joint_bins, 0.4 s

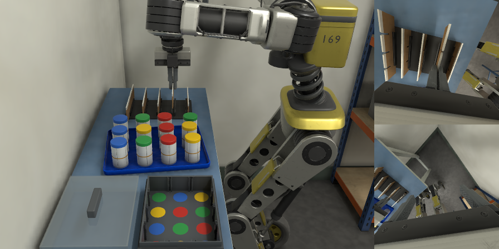R joints 109 73 -82 121 -71 110 -109, 331 -304 267, 0 0 -100, -34 -94 0, 110. L joints 97 15 -105 104 94 -76 5, 376 5 90, 0 0 -100, -99 -15 0, 2. Torso joints 383. Base. Camera 191 1054 533, 11 -87 -48, -99 -13 1

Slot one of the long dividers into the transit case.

130 127 129 126 130 130 129 255 150 162 136 158 145 117 123 0 124 128 128 128
